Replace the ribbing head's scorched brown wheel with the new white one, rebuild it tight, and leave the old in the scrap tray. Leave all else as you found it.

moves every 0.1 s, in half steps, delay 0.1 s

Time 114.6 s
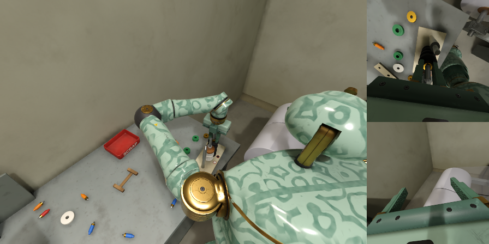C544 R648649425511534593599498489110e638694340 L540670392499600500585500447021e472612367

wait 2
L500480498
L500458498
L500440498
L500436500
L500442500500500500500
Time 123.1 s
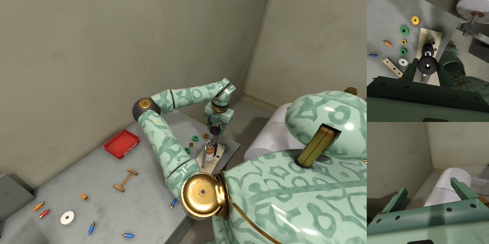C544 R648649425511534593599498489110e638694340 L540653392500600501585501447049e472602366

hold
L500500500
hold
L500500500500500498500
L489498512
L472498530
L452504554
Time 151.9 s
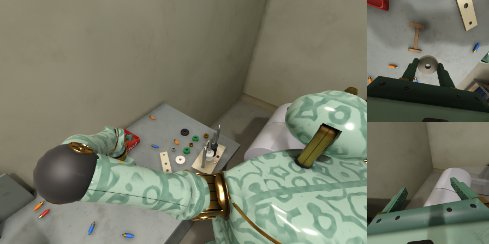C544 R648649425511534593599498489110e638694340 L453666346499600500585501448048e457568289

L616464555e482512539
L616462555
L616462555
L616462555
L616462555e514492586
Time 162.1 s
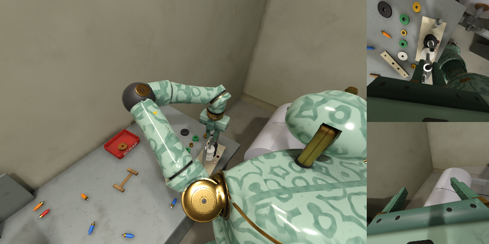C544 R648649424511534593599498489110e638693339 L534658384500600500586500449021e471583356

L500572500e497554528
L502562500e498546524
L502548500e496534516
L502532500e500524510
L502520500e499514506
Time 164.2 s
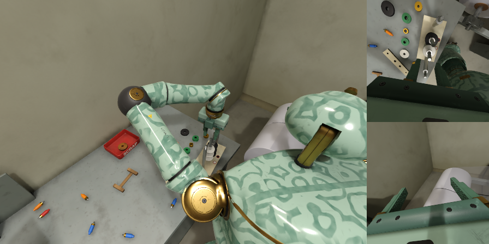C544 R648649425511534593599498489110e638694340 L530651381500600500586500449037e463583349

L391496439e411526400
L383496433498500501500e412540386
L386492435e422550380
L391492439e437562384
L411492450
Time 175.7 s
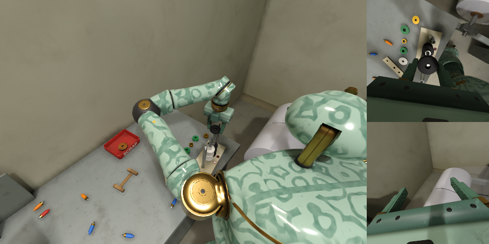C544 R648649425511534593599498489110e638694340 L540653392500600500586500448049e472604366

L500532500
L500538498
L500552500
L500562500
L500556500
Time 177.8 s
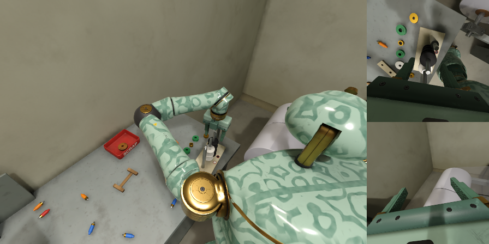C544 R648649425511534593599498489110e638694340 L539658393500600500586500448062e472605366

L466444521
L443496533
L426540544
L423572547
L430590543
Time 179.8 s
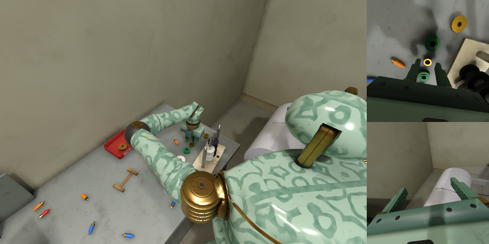C544 R648649425511534593599498489110e638694340 L515695408500600500585500448037e463626361

L500520498
L500512498
hold
L500502500
L500500500500500500463
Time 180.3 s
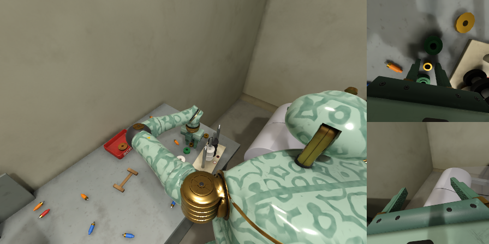C544 R648649425511534593599498489110e638694340 L515698408500600500585500448037e463628361

hold
hold
hold
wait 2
L500472498
L502442499
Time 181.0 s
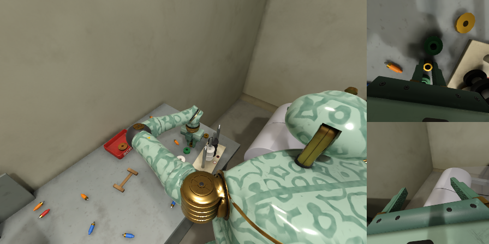C544 R648649425511534593599498489110e638694340 L515698408500600500585500448021e463628361

L509412496
L519396488
L531388481
L543390473
L555398466498500500500
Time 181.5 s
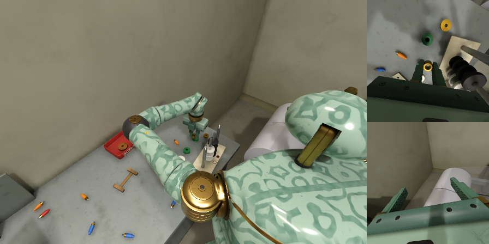C544 R648649425511534593599498489110e638694340 L520673405500600501585501448021e463613361

L563402462
L563408460
L559418461
L551442467
L539470474
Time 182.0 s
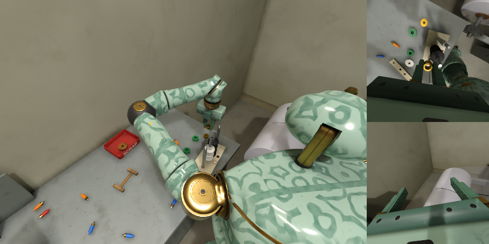C544 R648649425511534593599498489110e638694340 L535650395499600500585501448021e471601365

L525500483
L512518493
L505522497500500498500
L500516498
hold
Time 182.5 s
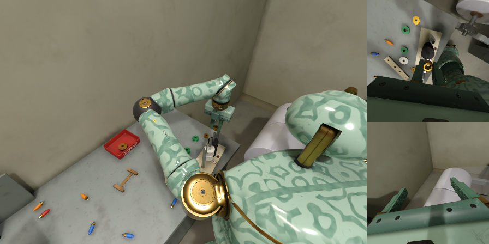C544 R648649425511534593599498489110e638694340 L540652392500600500585500448021e472603366

hold
hold
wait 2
L500514500
L502530500
L500542500
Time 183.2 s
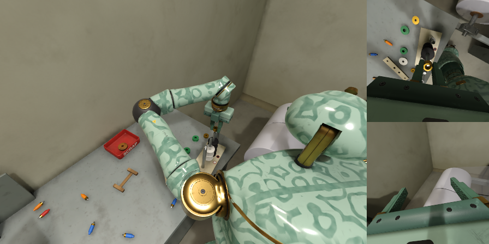C544 R648649425511534593599498489110e638694340 L540654393500600500585500448021e472605366

L500548498
L499564498
L500568500
L500552502
L500528502
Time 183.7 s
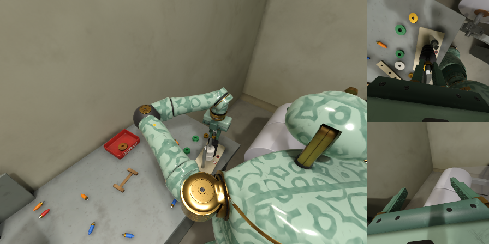C544 R648649424511534593599498489110e638694340 L540666392501600500585500448021e471612367

L500514502
hold
hold
hold
L501504502500500502516
hold
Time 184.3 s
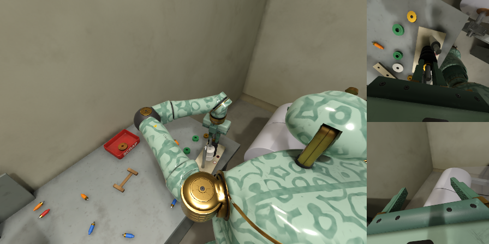C544 R648649424511534593599498489110e638694340 L540669392500600500585500448022e472614367

hold
hold
L500484498
L500454498
L498424500
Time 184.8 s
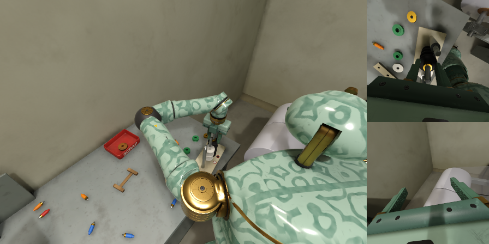C544 R648649425511534593599498489110e638694340 L540668393500600500585500448037e472611367

L496410499
L481422495
L453454489
L422494481500500500528
L399526476
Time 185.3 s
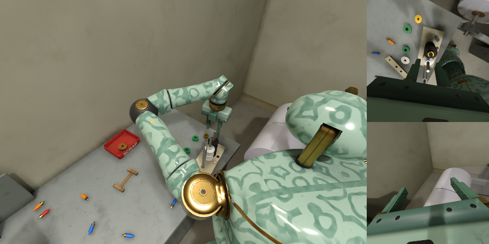C544 R648649425511534593599498489110e638694340 L533651391500600500585500448042e465603360

L391552474
L397572475
L411588477
L425600480
L444602484
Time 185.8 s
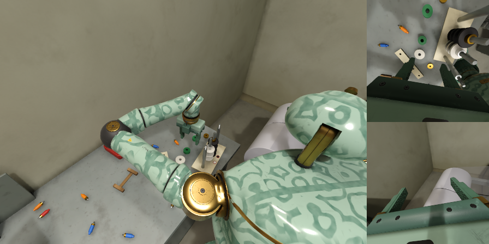C544 R648649425511534593599498489110e638694340 L509666386500600500585500448065e449611345

L467594490
L484574496
L494552499
L500528500
L502510499
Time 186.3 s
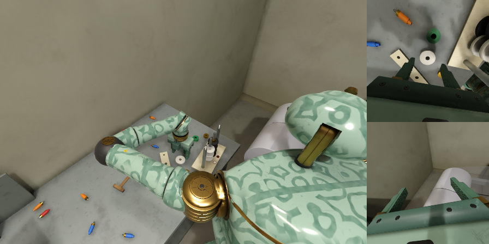C544 R648649425511534593599498489110e638694340 L501688384500600500585500448065e445621339

hold
hold
hold
hold
L498518500
L498538500
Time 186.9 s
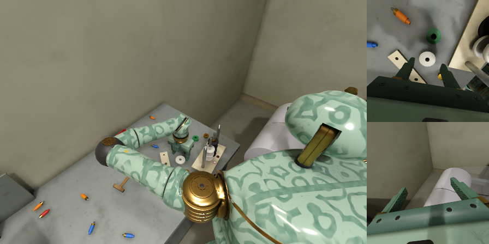C544 R648649425511534593599498489110e638694340 L501690384500600500585500448065e445623339

L498542500
L499532498
L500520498500500500500
L500510500
L500504500
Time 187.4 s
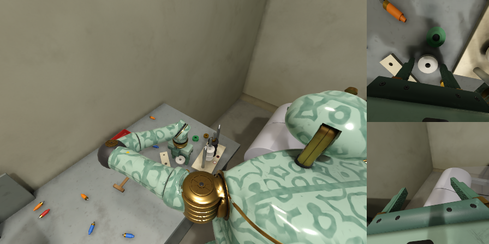C544 R648649425511534593599498489110e638694340 L501698384500600500585500448065e446626340

hold
hold
L500500498500500500460
L500500500500500500460
L500500500500500500460
L500498500500500500490
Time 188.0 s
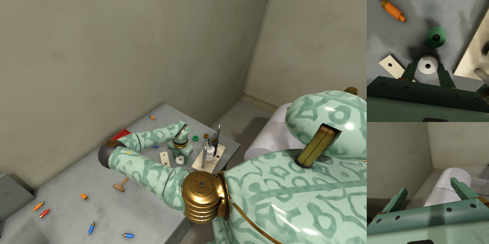C544 R648649425511534593599498489110e638694340 L501698384500600500585500448049e446626340

L500498498500500500490
L500498498500500500490
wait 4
L502472500
L504440501
L512410501
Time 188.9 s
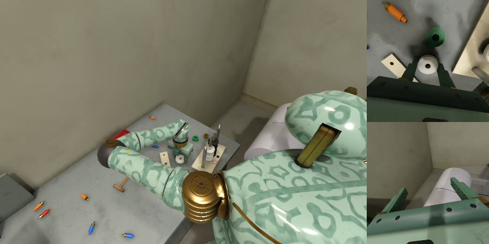C544 R648649425511534593599498489110e638694340 L501692384500600500585500448049e445624339

L525394500
L543390500e518448529
L562394500e527448541
L576402500e539450553
L584406500e548450557
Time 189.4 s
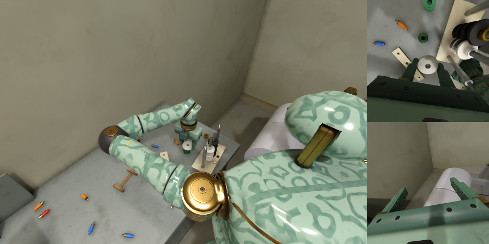C544 R648649425511534593599498489110e638694340 L513665384499600500585501448049e451611347

L584412500
L581418499
L568442498
L554470499
L535500500500502498500
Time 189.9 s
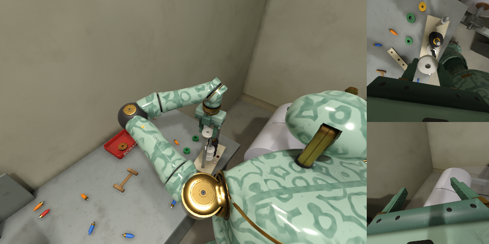C544 R648649425511534593599498489110e638694340 L532648384499600500585501448049e465601360

L516520500
L504524499
L500516498
hold
hold
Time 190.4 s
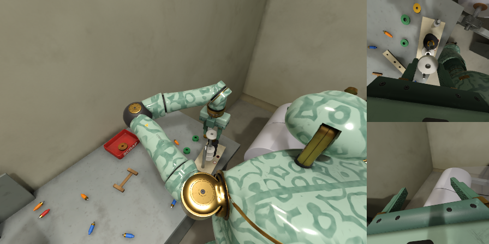C544 R648649425511534593599498489110e638694340 L534652384500600500585500447049e466604361

L500500500
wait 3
L500512498
L500528498
L499542498
L499548498
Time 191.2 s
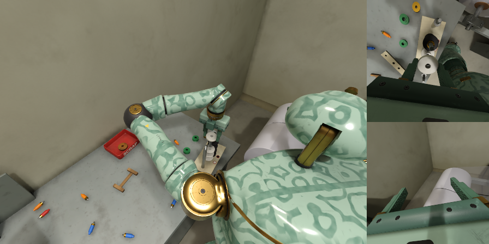C544 R648649425511534593599498489110e638694340 L534658384500600500585500447049e465607362

L500552500
L500550500
L500538500
L500524500
hold
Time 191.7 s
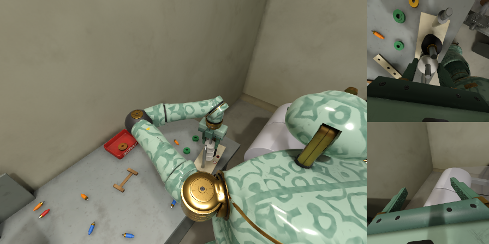C544 R648649425511534593599498489110e638694340 L534669384500600500585500447049e465613362

L500502500
hold
hold
L500500500500500500516
hold
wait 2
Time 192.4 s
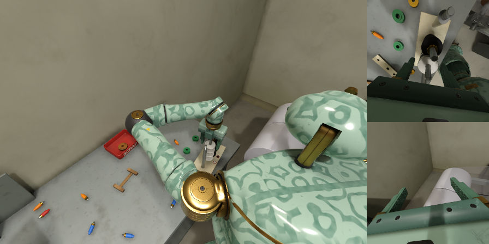C544 R648649425511534593599498489110e638694340 L534669384500600500585500447065e465613363

L500484498
L500458498
L498428500
L498406501
L486414509500500500486
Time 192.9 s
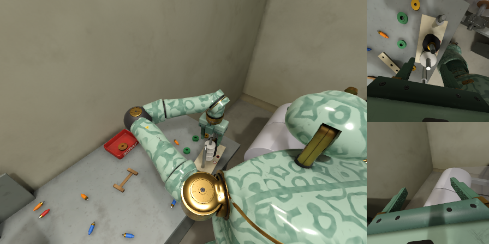C544 R648649425511534593599498489110e638694340 L534656384500600500585500447065e465605361

L467446517
L446488528500498500500
L427530538
L422564541
L427586538
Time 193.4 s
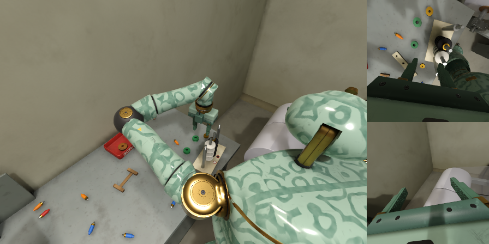C544 R648649425511534593599498489110e638694340 L520656392500600500585500448051e457606354

L439600531
L454610522
L472608512
L489594503
L496572499
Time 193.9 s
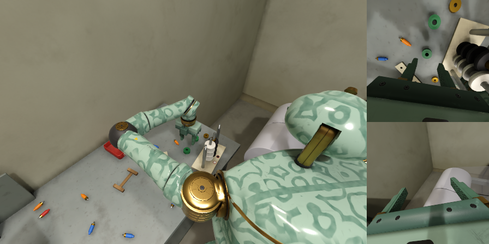C544 R648649425511534593599498489110e638694340 L509682398500600500585500448051e454619352

L500548500
L500526500
L500510498
L500502498500498500500
hold
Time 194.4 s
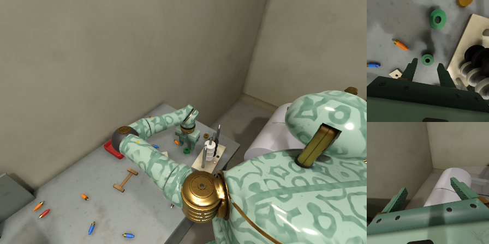C544 R648649425511534593599498489110e638694340 L509689398500600500585500448051e454622352

hold
L500498498
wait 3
L500520500
L500540498
L499542498500500502500
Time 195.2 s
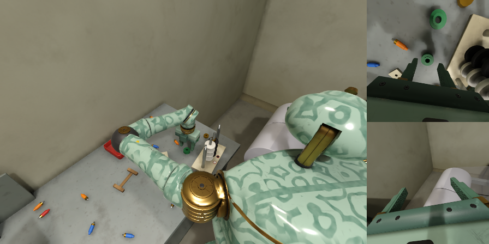C544 R648649425511534593599498489110e638694340 L509692398500600500586500449051e454625352

L498532500
L500520498
L500512498
hold
L500502500
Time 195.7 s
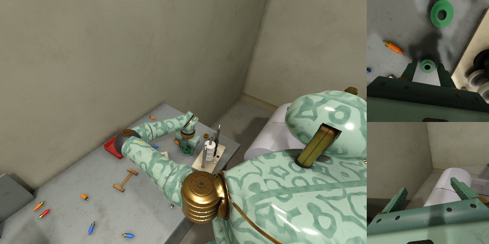C544 R648649425511534593599498489110e638694340 L509699397500600500586500449051e455627352

L500500500500500500460
L500500500500500500460
L500500500502500500460
L500500498502500500490
L500500498500500500490
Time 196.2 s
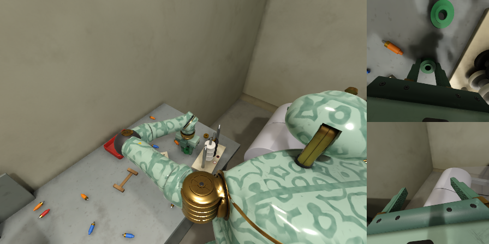C544 R648649425511534593599498489110e638694340 L509699398500600500586501449035e455627352

L500500498498500500490
hold
hold
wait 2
L500472500
L500442500
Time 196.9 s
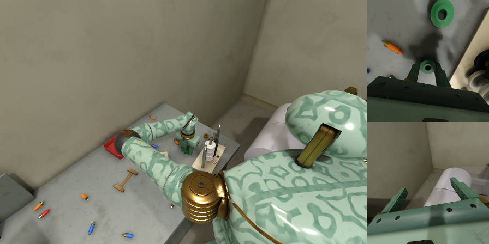C544 R648649425511534593599498489110e638694340 L509698397500600499586500449035e454626352

L504410499
L509392496
L521384491500500500500
L533384483
L549392475
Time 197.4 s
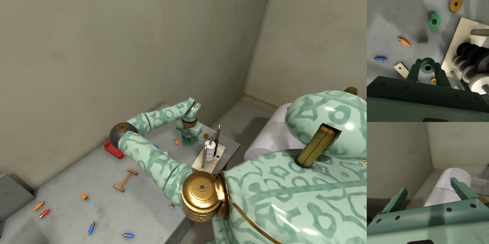C544 R648649425511534593599498489110e638694340 L512673396500600501586501449035e454613352

L563400468498502500500
L573410462
L573422460
L564448466
L552476473500502500500
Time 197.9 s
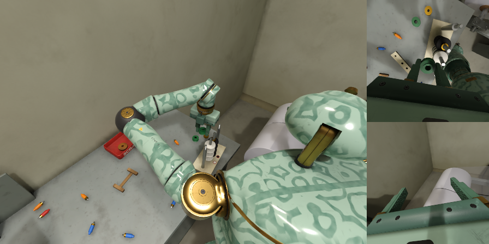C544 R648649425511534593599498489110e638694340 L528650387499600500585501448035e463602359

L533504483
L516522492
L505524495
L500514498
L500506500
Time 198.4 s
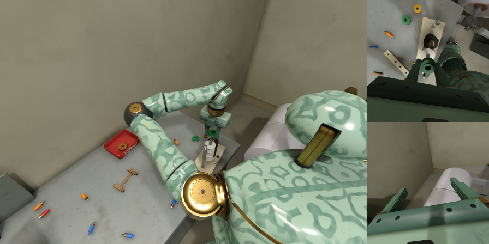C544 R648649425511534593599498489110e638694340 L534652384499600500585501447035e466604362

hold
hold
hold
hold
L499512498
L499524496500500498500
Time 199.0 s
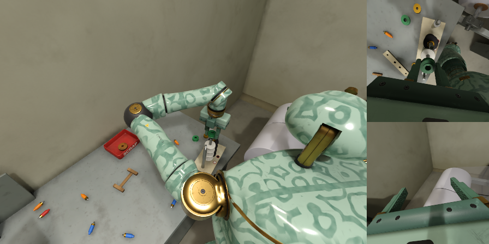C544 R648649425511534593599498489110e638694340 L535653384499600500585501447035e466604362

L499534496
L500538498
L500542500500500500500
L500540500
L500530500
